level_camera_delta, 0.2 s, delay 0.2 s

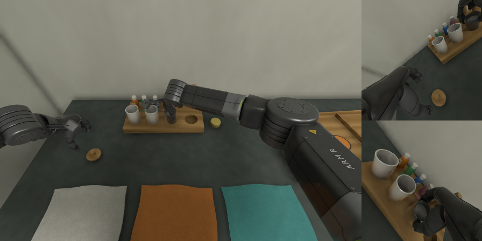R -44 517 510, 8 100 4, -31 -2 95, 46, tips 15 16 124, 24 77 125, 5 76 125, -10 43 56, -22 42 51. L -351 475 343, 0 100 0, 1 0 -100, 68, tips 15 -6 124, 24 -88 125, 6 -88 125, -10 -40 66, -21 -39 59. Base. Head 3 46. Camera 591, 0 74 67, 100 0 0

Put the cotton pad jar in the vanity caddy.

R504506502497500508485t502524495i499488498m500490498r500499500l501500500 L500500500500500500499t500500500i500500500m500500500r500500500l500500500 B500500500
